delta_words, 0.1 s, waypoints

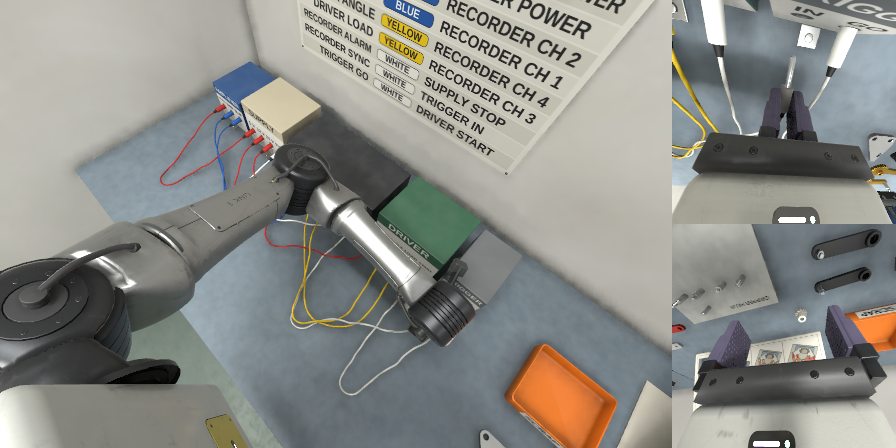R 437 553 -280, 0 100 0, -64 0 76, 94. L 184 630 120, 15 98 15, 71 -1 -70, 12. Base. Head 50 62. Camera 1510, 0 88 47, 100 0 0

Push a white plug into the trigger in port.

R right 0 L right 4 up 1 away 4 close 11 B500500500 E498499
